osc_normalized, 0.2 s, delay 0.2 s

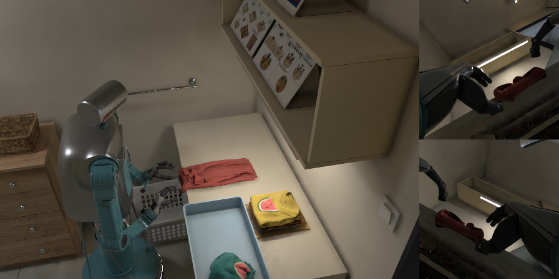R 355 -19 -9, 92 37 -9, 8 4 100, 57, tips 15 11 124, 21 83 125, 4 83 126. L 363 148 -11, 92 -38 -9, -8 3 -100, 57, tips 15 -11 125, 21 -83 126, 4 -83 125. Base. Camera 295 -1434 1378, 14 79 -60, 98 -20 -3

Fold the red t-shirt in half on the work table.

[0.089, 0.031, -0.003, 0.001, -0.003, 0.007, -0.20, 0.000, 0.000, 0.000, 0.000, 0.000, 0.000, 0.000, 0.000, 0.000, 0.068, -0.023, -0.009, 0.000, 0.000, 0.000, -0.19, 0.000, 0.000, 0.000, 0.000, 0.000, 0.000, 0.000, 0.000, 0.000, 0.000, 0.000, 0.000]
